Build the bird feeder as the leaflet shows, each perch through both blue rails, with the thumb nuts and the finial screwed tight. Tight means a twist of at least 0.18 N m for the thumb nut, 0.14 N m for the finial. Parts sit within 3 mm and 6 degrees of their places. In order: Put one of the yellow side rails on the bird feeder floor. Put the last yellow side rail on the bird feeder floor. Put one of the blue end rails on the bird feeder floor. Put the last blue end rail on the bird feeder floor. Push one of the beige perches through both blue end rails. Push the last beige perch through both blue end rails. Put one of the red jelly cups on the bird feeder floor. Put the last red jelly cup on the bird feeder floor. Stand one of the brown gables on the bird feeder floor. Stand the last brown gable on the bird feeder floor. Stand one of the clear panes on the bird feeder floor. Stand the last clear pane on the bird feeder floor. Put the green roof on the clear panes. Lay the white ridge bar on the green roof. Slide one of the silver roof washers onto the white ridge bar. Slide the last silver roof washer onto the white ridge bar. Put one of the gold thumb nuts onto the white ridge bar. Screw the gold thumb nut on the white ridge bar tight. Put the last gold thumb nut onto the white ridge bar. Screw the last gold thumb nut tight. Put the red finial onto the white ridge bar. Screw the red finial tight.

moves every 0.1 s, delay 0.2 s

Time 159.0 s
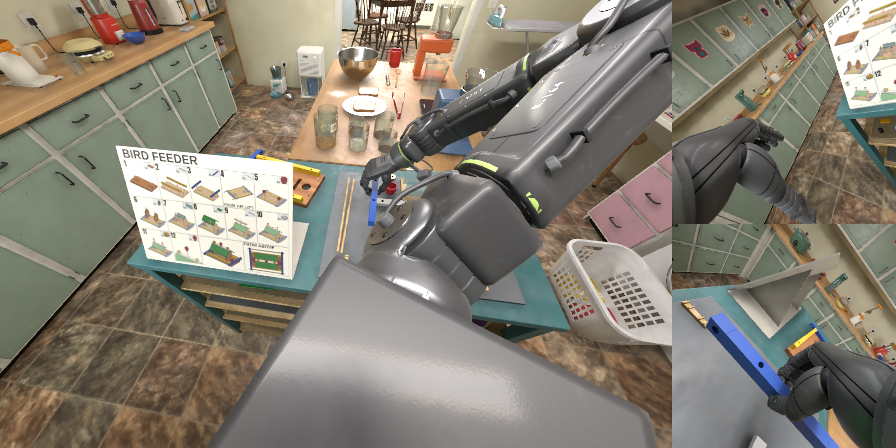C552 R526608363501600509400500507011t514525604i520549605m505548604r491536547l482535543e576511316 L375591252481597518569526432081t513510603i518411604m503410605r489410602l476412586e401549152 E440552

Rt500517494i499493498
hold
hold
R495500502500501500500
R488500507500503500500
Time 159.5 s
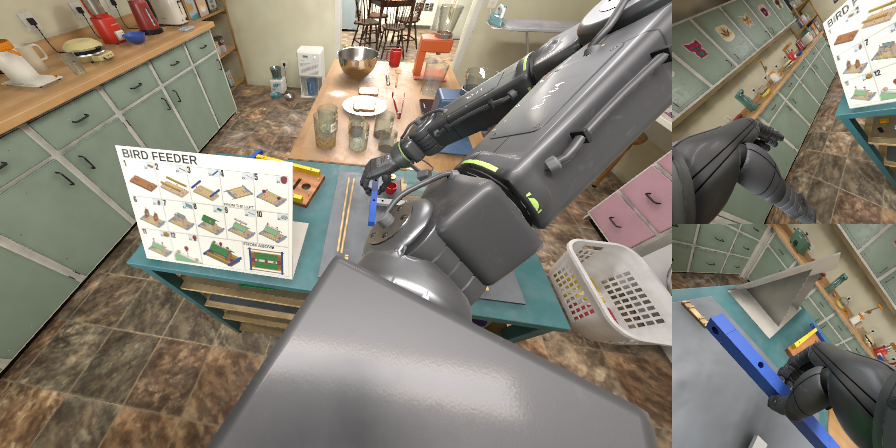C552 R526609363501600509400500507011t514525604i520550605m505548604r491536547l482535543e576511316 L375591252481597518569526432081t513510603i518411604m503410605r489410602l476412586e401550152 E440552

R478500515501505500500
R470501521501506500500
R466501526501507501500
R465501528501508501500t499517494m500490495
R466501527501508501500
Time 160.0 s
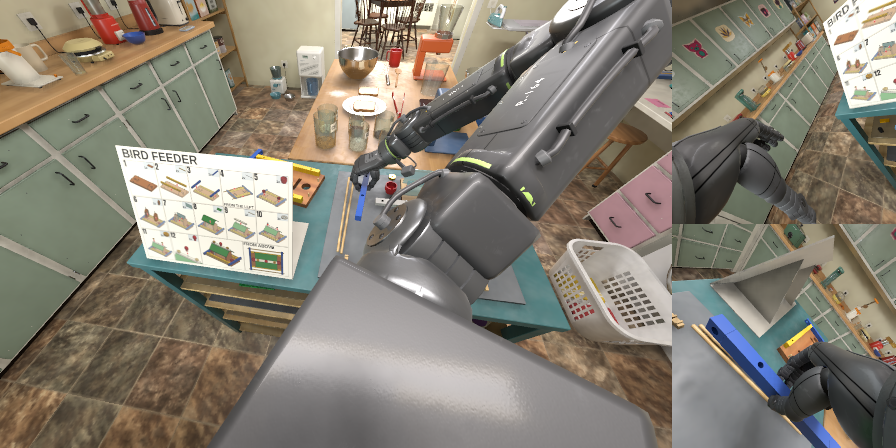C552 R518609369501600509401500513011t514525604i520550605m505548604r491536547l482535543e572512322 L375591252481597518569526432081t513510603i518411604m503410605r489410602l476412586e401550152 E440552

R466501525501508501500
R466502524501508501500
R465502524502508501500
R465502525502508501500
R465503525502508501500
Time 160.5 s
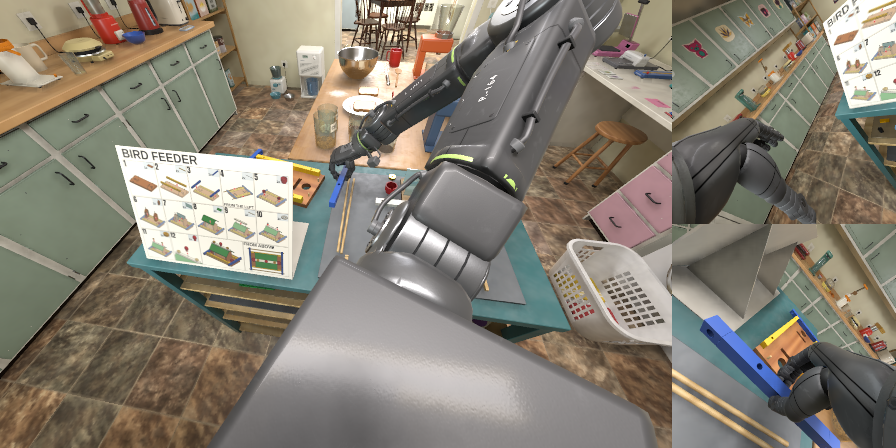C552 R502610381502600509403500524011t513525604i520549605m507548604r491536547l482535543e561514333 L375591252481597518569526432081t513510603i518411604m503410605r489410602l476412586e401550152 E440552

R465506521
R465509516
R466512512
R469512511
R479509507
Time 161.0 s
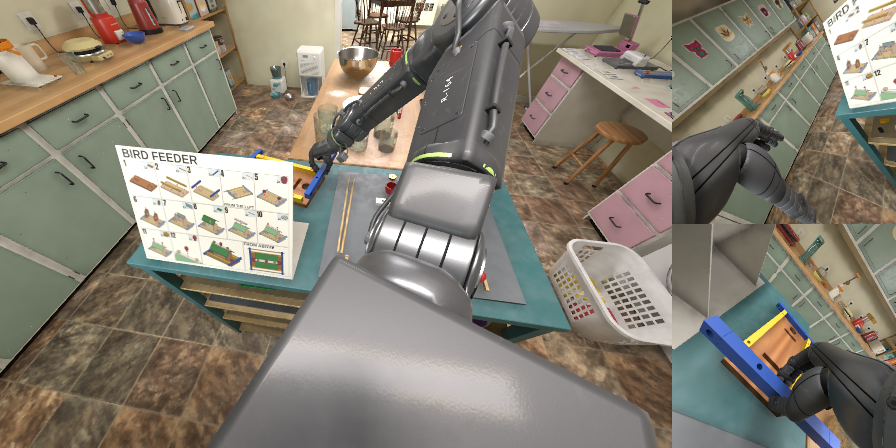C552 R487613390502599510405499532011t513525604i520549605m507548604r491536547l482535543e547517342 L375591252481597518569526432081t513510603i518411604m503410605r489410602l476412586e401549151 E440552

hold
hold
hold
hold
R500499499
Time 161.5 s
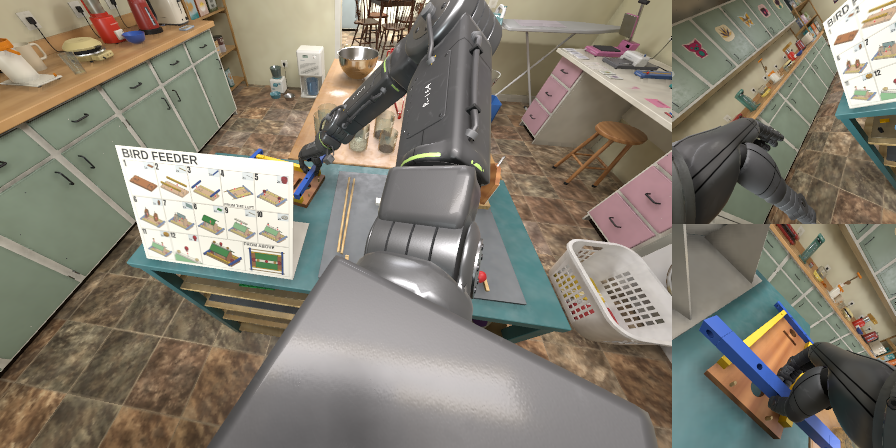C552 R480616393502599511405498532011t513525604i520549605m507548604r491536547l482535543e540521346 L375591251481597518569526432081t513510603i518411604m503410605r489410602l476412586e401549151 E440552

hold
hold
hold
R501508500499500500500
R501517500498500499500
R502524500497501499500
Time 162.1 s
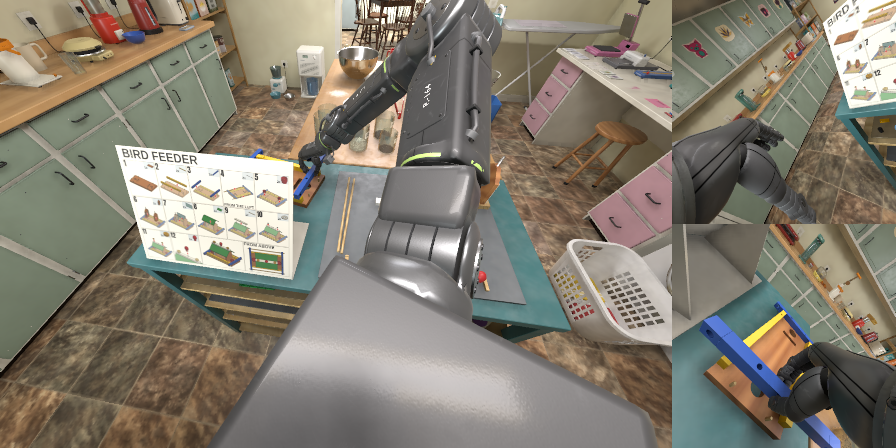C552 R480616393502599511405498532011t513525604i520549605m507548604r491536547l482535543e540521346 L375591251481597518569526432081t513510603i518411604m503410605r489410602l476412586e401549151 E440552

R502523500
R502516500498500500500
hold
hold
hold
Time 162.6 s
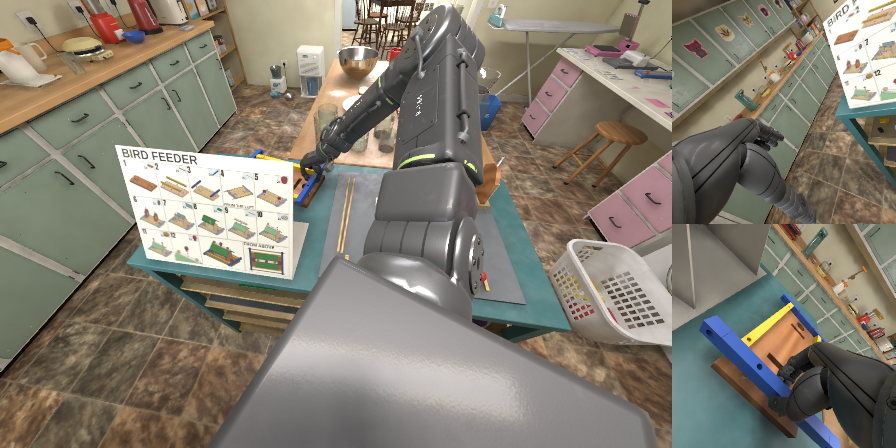C552 R480625393503600507406500533011t513525604i520549605m507548604r491536547l482535543e539528349 L375591251481597518569526432081t513510603i518411604m503410605r489410602l476412586e401549151 E440552

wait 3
R500499498
R500500498
R500501499
R501502499
R500502499t501518494i499495498m498490495
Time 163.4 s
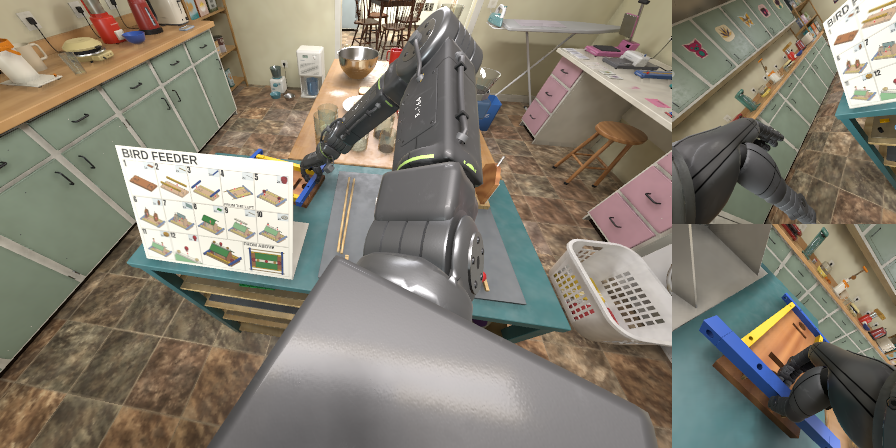C552 R480626393503600507405500532011t513525604i520549605m507548604r491536547l482535543e539528349 L375591251481597518569526432081t513510603i518411604m503410605r489410602l476412586e401550151 E440552

R500502498
R500501498501500500500
R500501498
hold
hold
